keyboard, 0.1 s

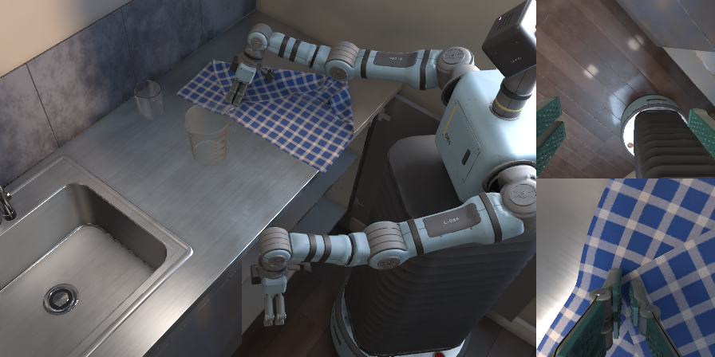R -60 1156 1238, -32 94 -7, 13 11 99, 8. L 51 1179 581, 0 100 0, -12 0 99, 120. Camera 2090, 3 78 62, 100 -4 0

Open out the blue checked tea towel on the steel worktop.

R> r1 w2 x5
